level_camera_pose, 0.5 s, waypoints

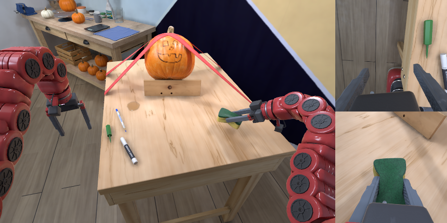R 265 511 548, -59 65 48, 62 -1 78, 39. L -328 474 445, 0 100 0, 93 0 36, 80. Camera 1487, 0 66 75, 100 0 0
R566628387441565548562499578039 L418618361500600500593500536080

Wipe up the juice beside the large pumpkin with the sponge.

R538628396447565555572500569038 L418619361
